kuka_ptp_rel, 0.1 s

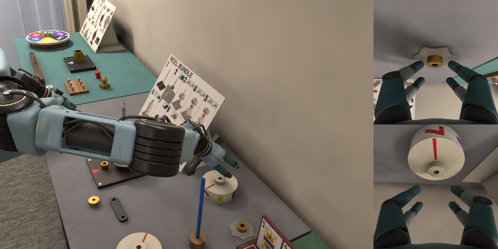R joints 94 61 -122 100 36 -41 -9, 600 -334 106, 68 -9 -73, 14 99 0, 55, tips 18 -36 131, 19 36 131, -19 35 131, -19 -35 131. L joints 53 89 -100 120 0 -25 -6, 432 359 32, 68 -9 -73, 14 99 0, 45, tips 19 30 131, 19 -30 131, -19 -31 131, -19 30 131. Torso joints 781. Base. Camera -70 -842 768, 59 61 -53, 74 -67 5

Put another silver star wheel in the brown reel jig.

L: PTP_REL {A1 -0.04, A2 -0.07, A3 -0.01, A4 0.03, A5 -0.12, A6 -0.10, A7 0.12}
L: GRIP(43.2)
L: SET_thumb({thumb_x 0.0, thumb_y -2.4, thumb_z 0.0})
L: SET_index({index_x 0.0, index_y 2.7, index_z 0.0})
L: SET_middle({middle_x 0.0, middle_y 3.4, middle_z -0.2})
L: SET_ring({ring_x 0.0, ring_y -3.2, ring_z 0.0})
